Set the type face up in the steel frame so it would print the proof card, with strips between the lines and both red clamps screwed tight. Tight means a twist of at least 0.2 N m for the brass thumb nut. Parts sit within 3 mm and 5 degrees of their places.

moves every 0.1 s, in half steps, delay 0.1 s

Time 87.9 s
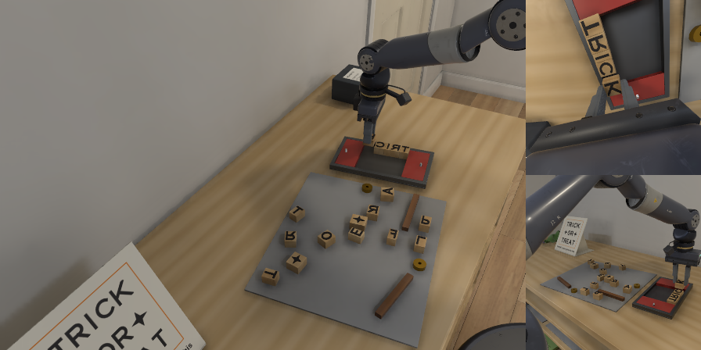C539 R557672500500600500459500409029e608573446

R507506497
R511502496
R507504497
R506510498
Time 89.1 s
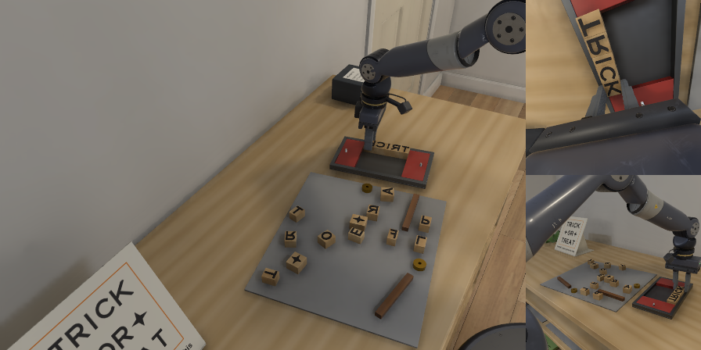C539 R558678501499600501460501409029e608575447

R504500499500500500506
hold
hold
R500488500
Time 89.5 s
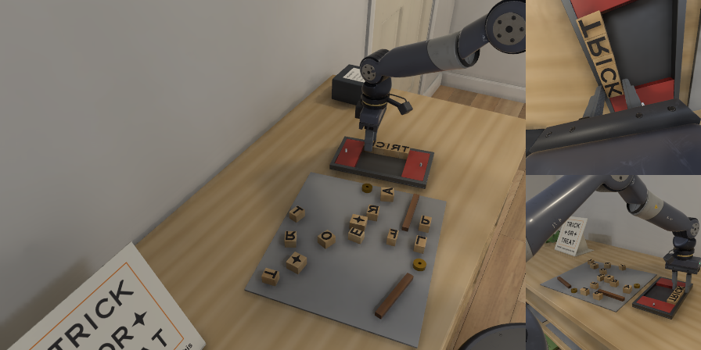C539 R558678501499600501460500409035e608575447

R501470497
R504460482500488500500
R510460453500468500500
R516470428500450500497
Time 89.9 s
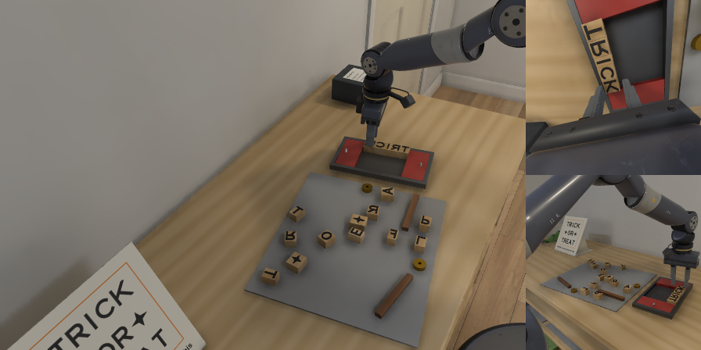C539 R559671496499600501470501405035e610568443

R520486409500440500507
R521496401499434498505
R520498399499432498500
R519498401499432498507
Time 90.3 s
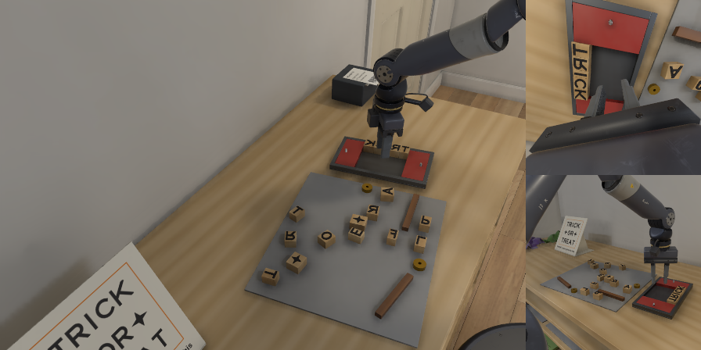C539 R563670475500600501519501402030e612556432

R521498401500432500500
R521498401498432501500
R521498401497432499500
R521500402499434498496
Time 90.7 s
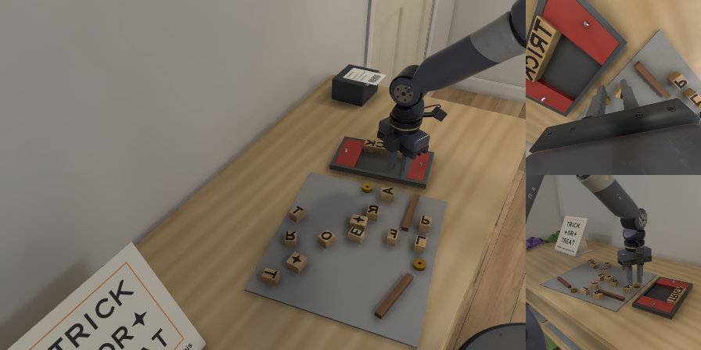C539 R567669456499600500560501420028e614550424

R521502409500438500500
R517506425500450500500
R510512452497468499500
R506512476497484499500
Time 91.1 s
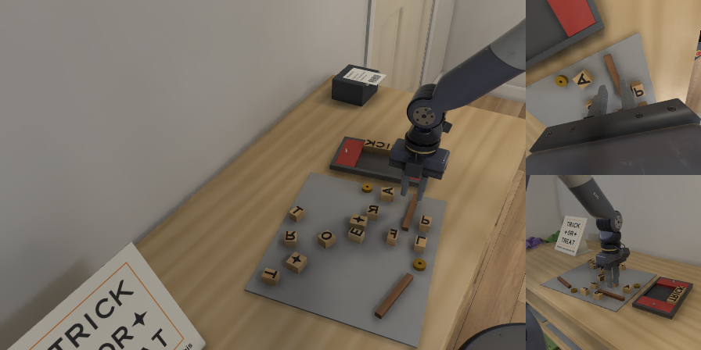C539 R570671438500600501588500452024e615545414

R504508494
hold
R503500501
hold
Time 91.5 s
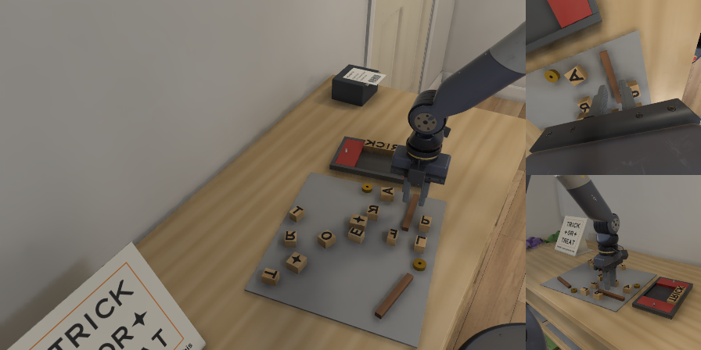C539 R571672437500600500590500456024e614545414

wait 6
R501510502
R500520500
R502524499
R502524499
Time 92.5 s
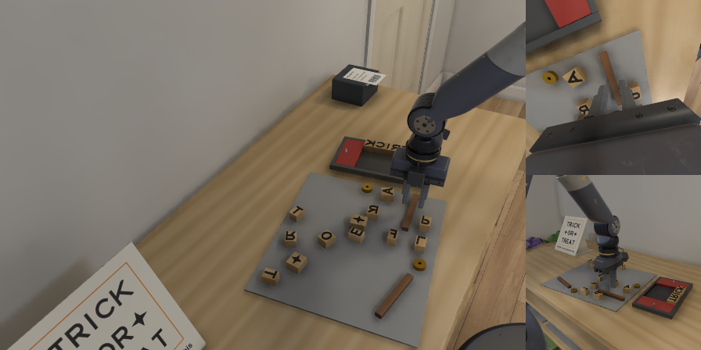C539 R570675437500600500590500456024e612547415

R502522499
R500520500
R500512500
hold
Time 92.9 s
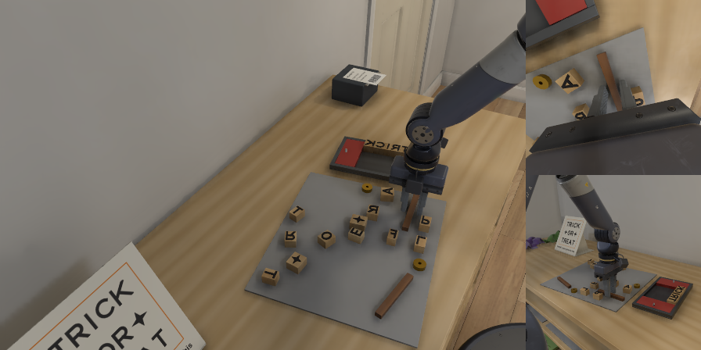C539 R570680437500600500590499456024e609550416

R503500501
R503500501501500502483
hold
hold
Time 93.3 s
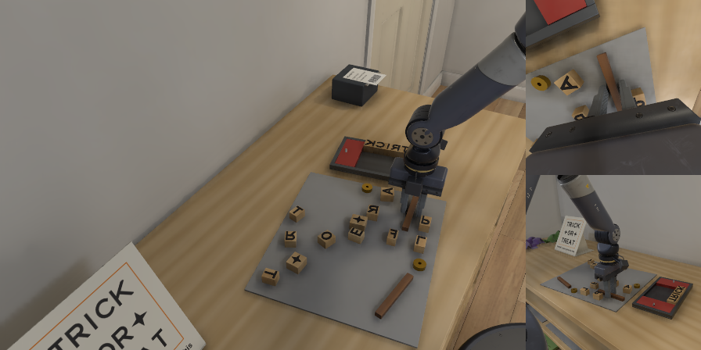C539 R570681437500600500590500456019e609550417

hold
hold
hold
R502480499
R501460502500504500500
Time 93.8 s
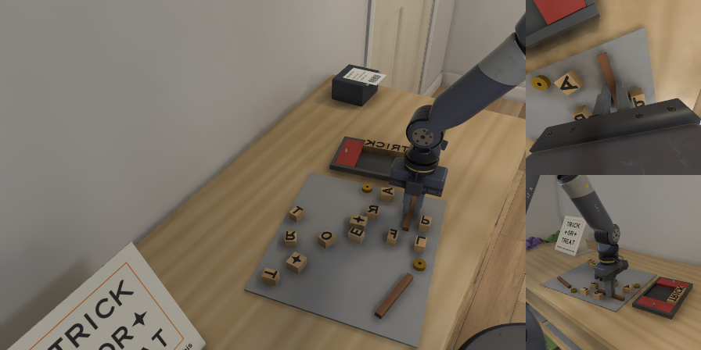C539 R570680437500600500590500456013e609550416

R498450518500516500500
R497452537501532502500
R494470560501550504500
R493490577501564504500
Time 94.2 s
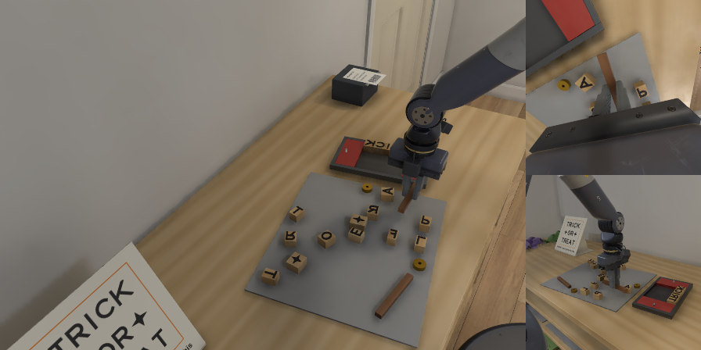C539 R569670445498600501576502435013e616545417

R492500582500568504500
R492500582500570506500
R492500582500570506500
R491498580500568506500
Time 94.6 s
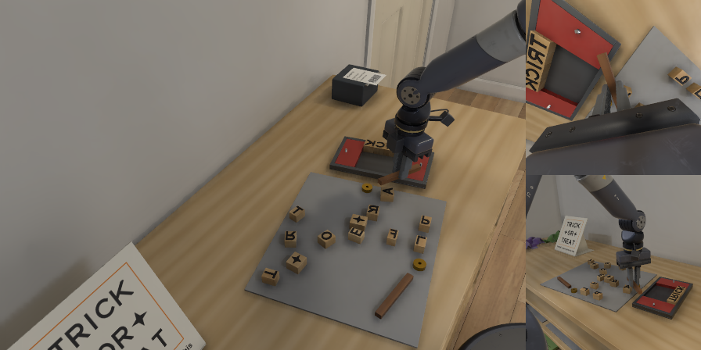C539 R567670463495600502533503406013e615550426

R490498583498570507500
R490498581498568507500
R492500576498564505500
R493502567498558505500
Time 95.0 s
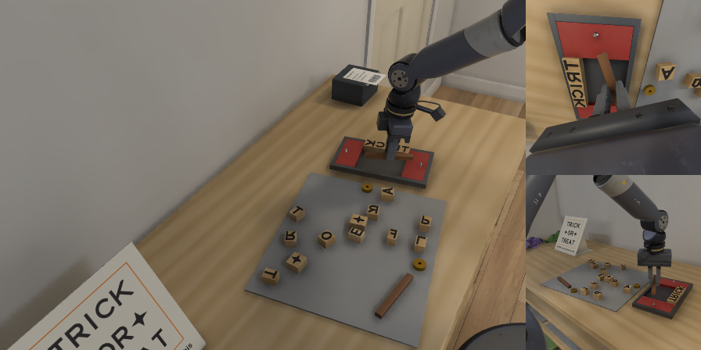C539 R565670481492600503481502402013e615556435

R495508551498542505500
R499514530500524504500
R501510515501512502500
R503504501
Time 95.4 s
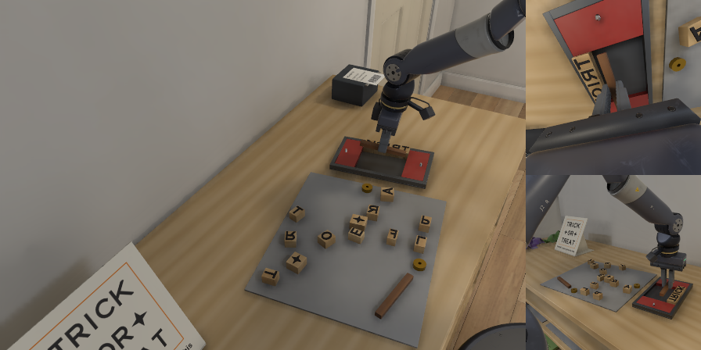C539 R564673489491599504460500409013e614560439

hold
hold
R500498500
hold
hold
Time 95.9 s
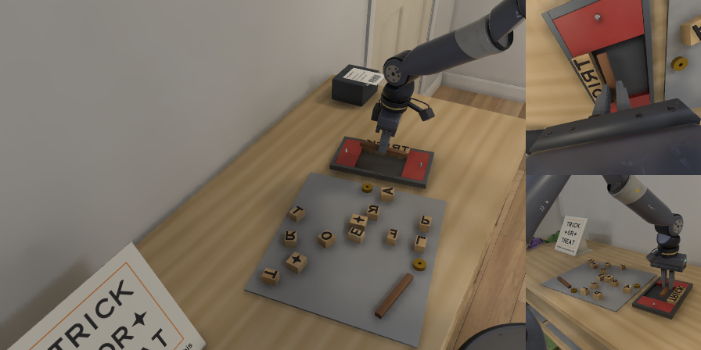C539 R564673489491599504460500409013e614560439

hold
R504510499
R504520499
R502522499501500502500
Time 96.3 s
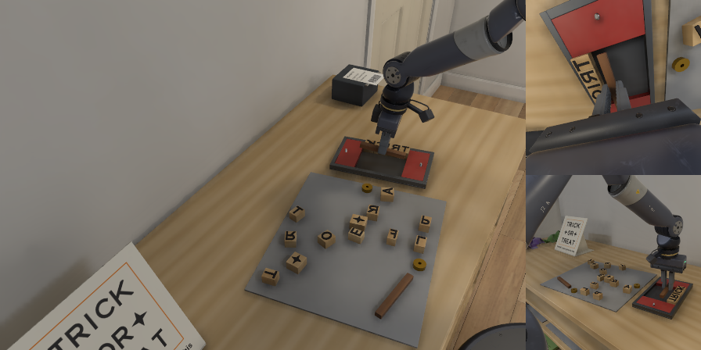C539 R564675488491599504460500408013e614561440

R504518499
R506512498
R505504496
R507498495
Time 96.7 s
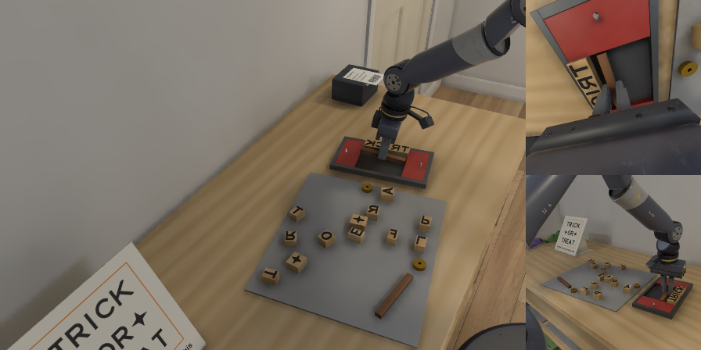C539 R564678488490599504460500408013e613562441

R509498497499500498500
R506502498497500493500
R506506498493500486500
R504506499493500486500
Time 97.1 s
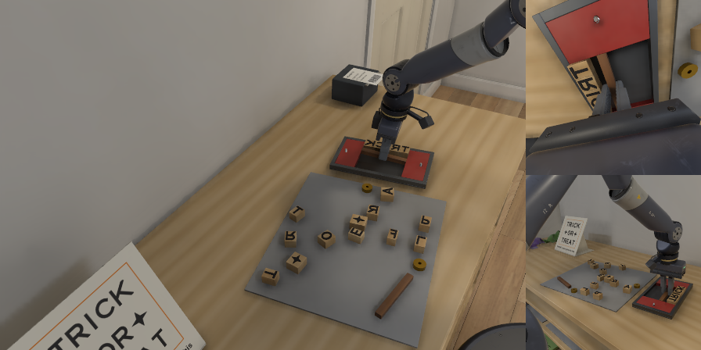C539 R565679488493600503460500408013e613563441

R504508499497500491500
R504506499498500494500
R502504499
hold
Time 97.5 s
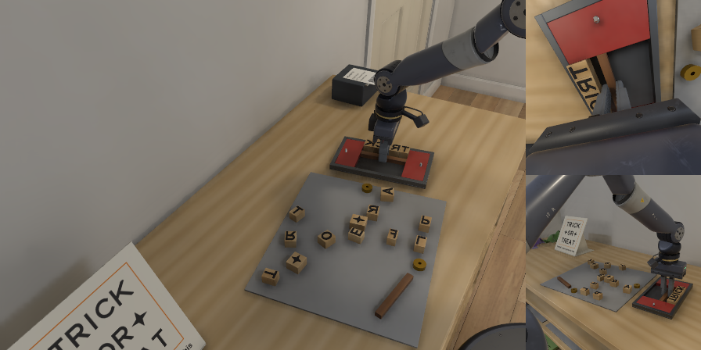C539 R565680488500600500460500409013e610566442

hold
R502500499500500500514
R502500499500500500506
hold
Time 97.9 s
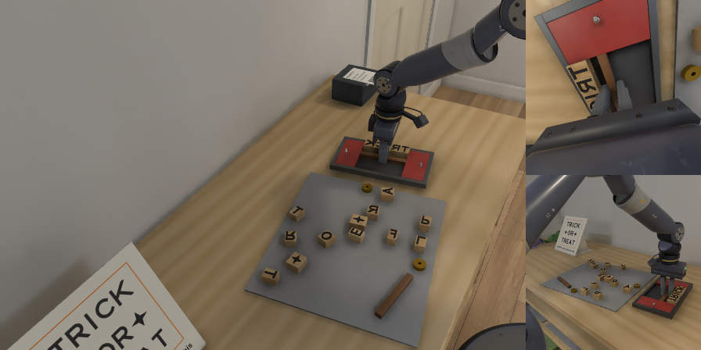C539 R565681488500600500460500409020e610567442

hold
R503494501
R503486501
R501478497
R497480493
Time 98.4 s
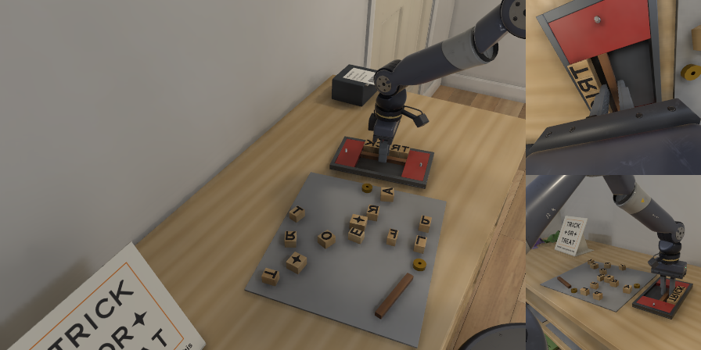C539 R565680488500600500460500409019e610566442

R493488486
R488496474
R486500469
R490502474
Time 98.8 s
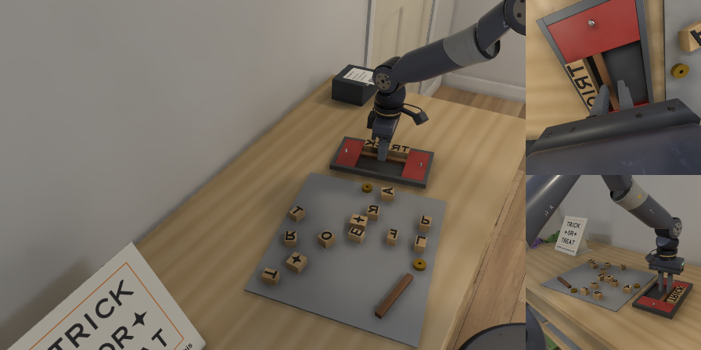C539 R563677485500600500460500409019e610564440

R494504485
R497512493
R502518499
R507514506
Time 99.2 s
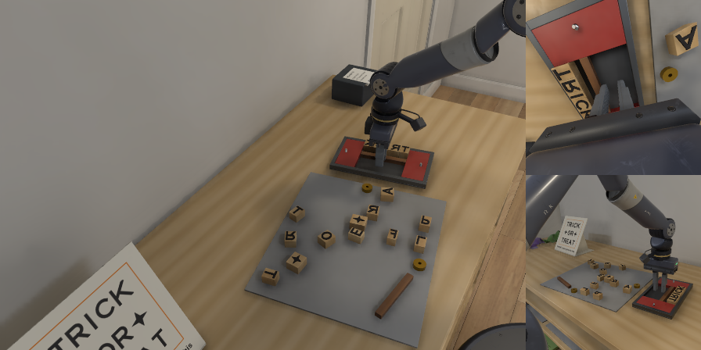C539 R561679481500600500460500409019e608565439

R509502514
R510498515
R510498515
R507498512
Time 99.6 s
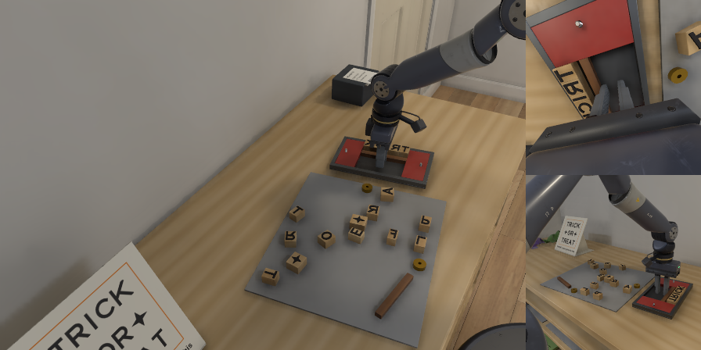C539 R562681484500600500460500409019e609566440

R505498509
hold
hold
R501496497
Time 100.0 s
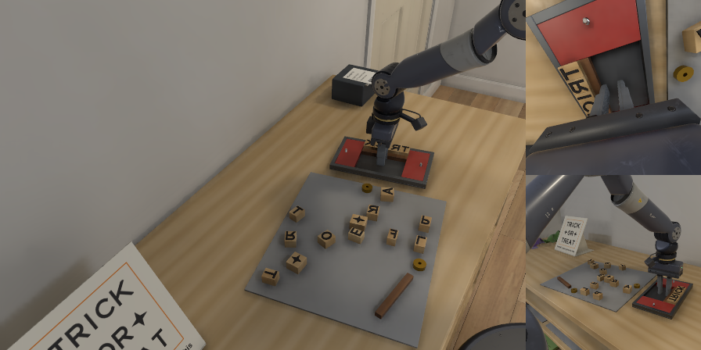C539 R563681485500600500460499409018e609566441

R500490494
R500474494
R498460494500504500504
R483454477500516500500
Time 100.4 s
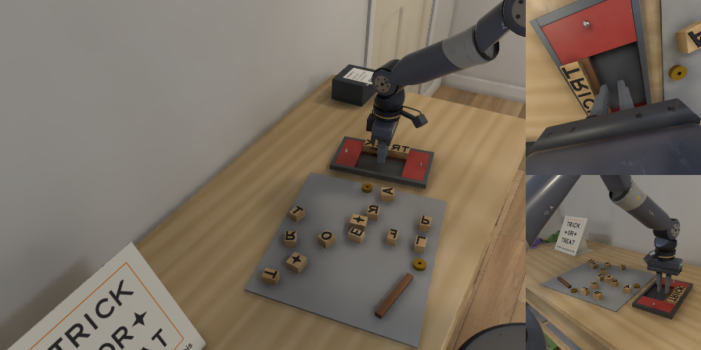C539 R563675485500600500458500409023e610563439

R465458451500530500500
R451472433500542500500
R445490420500550500500
R439498412500552500500
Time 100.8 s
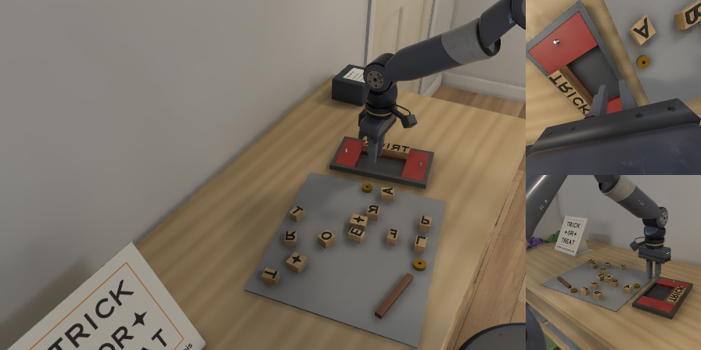C539 R553670471500600500434500425023e607560431

R439500412500554500505
R440498414500554500500
R440498414498554501504
R441498415499554503500
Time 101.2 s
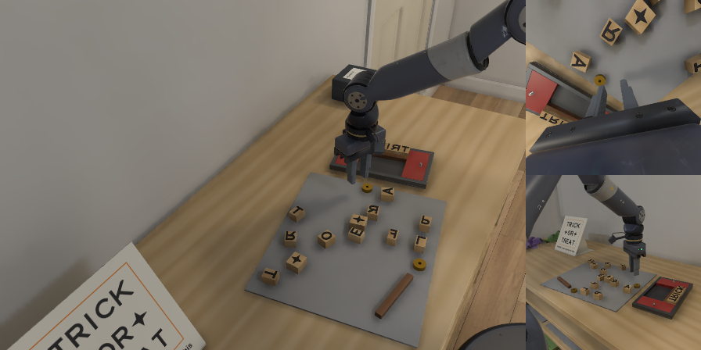C539 R540670454501600500412501453030e601560423

R441500415501554502500
R441498415500554500500
R441498417498552501505
R441496417498552501500
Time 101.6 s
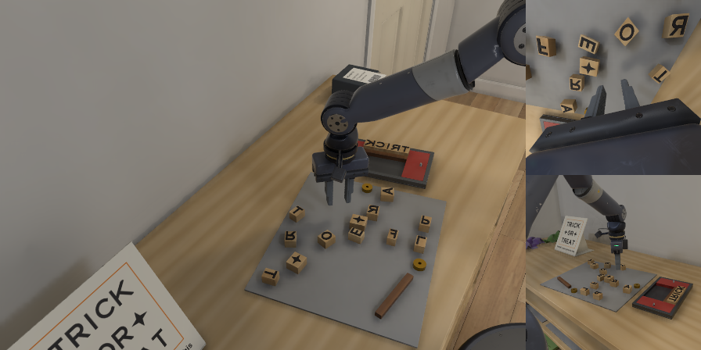C539 R525670433500600500400500497035e592565411

R441498417500554500500
R441498417501554502500
R442498419501552502504
R443498421498550501500
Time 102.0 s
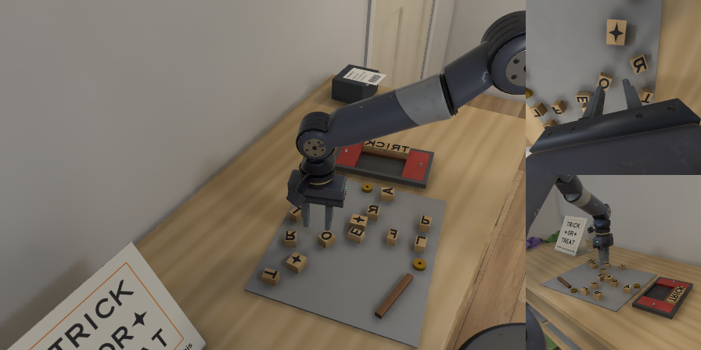C539 R512670415501600501407500537039e585571402

R449502427498546501500
R467508451501532502500
R481514471501520502500
R493510488
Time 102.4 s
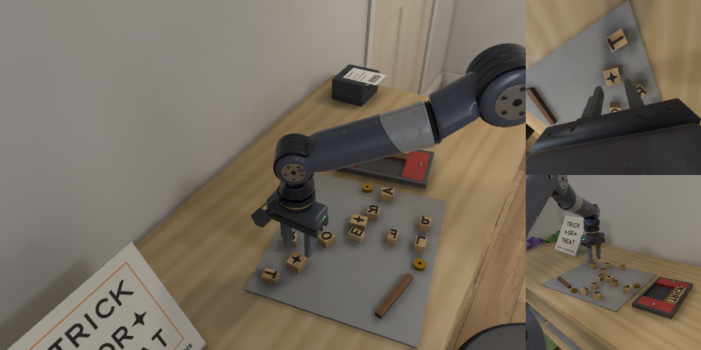C539 R503671403500600500419500559039e581578396

R500504496
hold
hold
hold
R503510503500498500500
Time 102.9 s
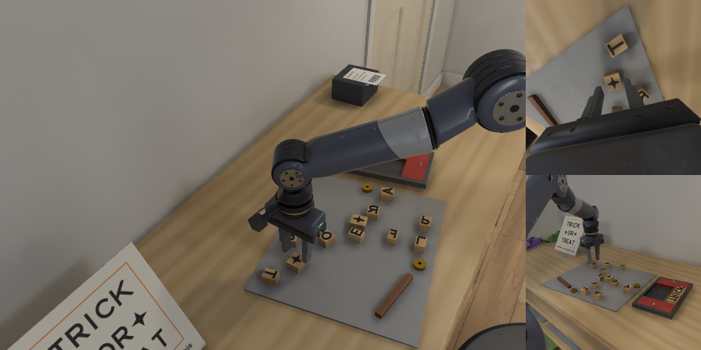C539 R503673402500600500420500560039e580580396

R506520504500496500500
R506522504
R503518501
R502512499
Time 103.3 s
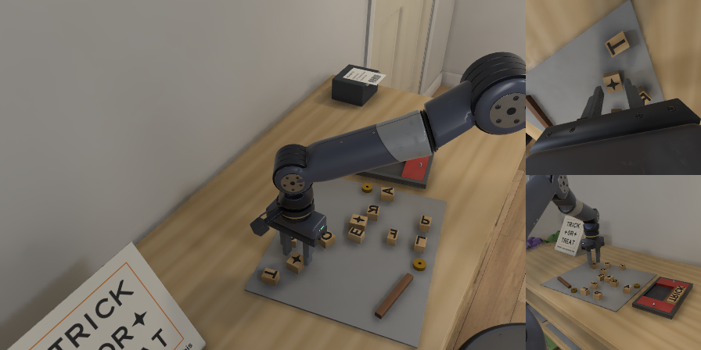C539 R503677403500600500419500559039e579582396

R502504499
hold
R504498500500500500481
hold
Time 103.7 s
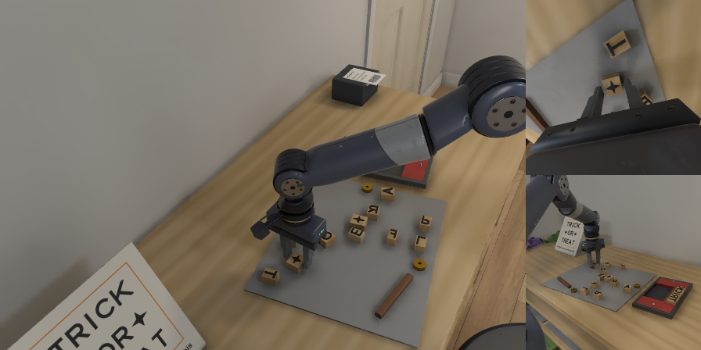C539 R503678403500600500419500559039e579582396

R502498499
hold
hold
hold
R502478499
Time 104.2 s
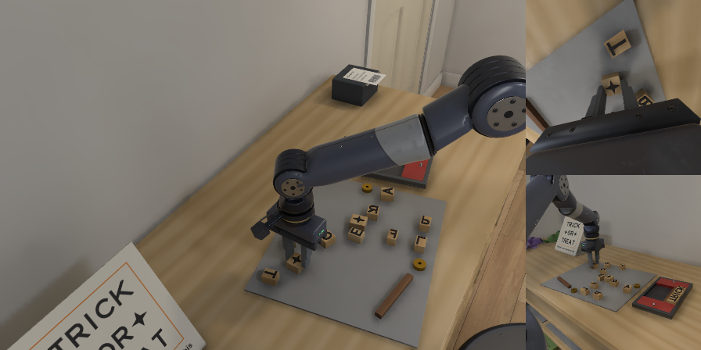C539 R503678403500600500419500559029e579582396

R506456504500498500500
R521448522501486502500
R539456543500472500500
R558472564500460500500
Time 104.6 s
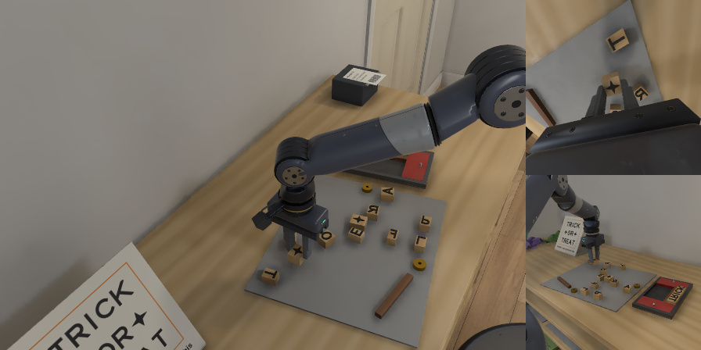C539 R505671405500600501417500555029e582577397

R569490577500450500500
R573498582499446498500
R572498580499448498500
R574498577500448500500
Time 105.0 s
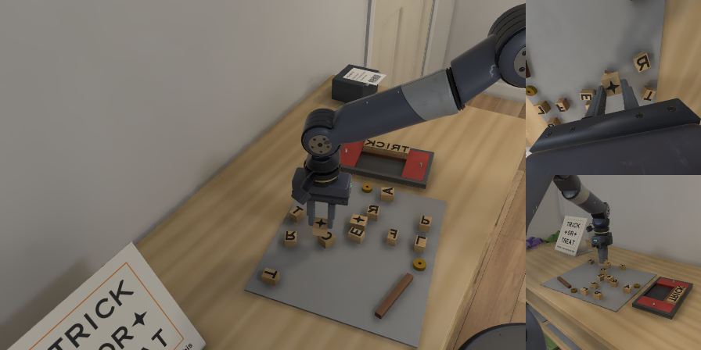C539 R521668423500600500402500517029e592564407

R574498579500448500500
R574498579500448500500
R574498579502448499500
R575498581502446499500
